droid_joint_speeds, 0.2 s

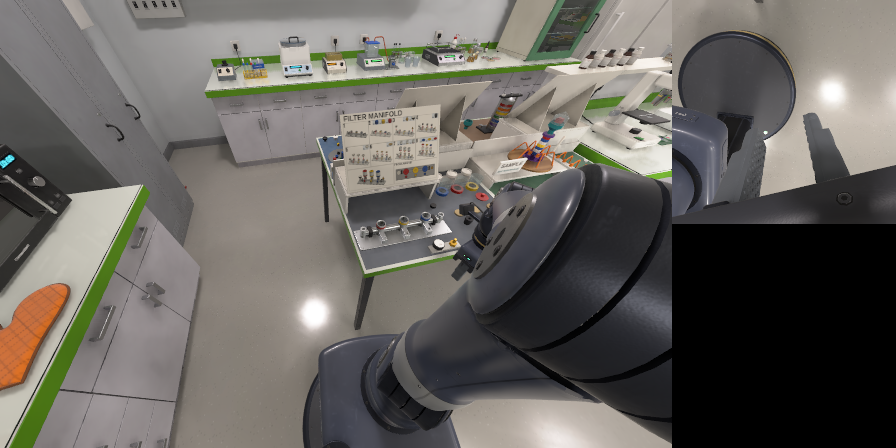R joints 45 3 112 0 65 -70, 259 -199 256, 0 0 -100, 43 -90 0, 34. Torso joints 528. Base. Head -6 49. Camera 18 144 751, 65 -7 -75, -11 -99 0

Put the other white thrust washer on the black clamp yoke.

[0.00, 0.00, 0.00, 0.00, 0.00, 0.00, 0.69, 0.000, 0.005, -0.114, 0.26, 0.00, 0.00]
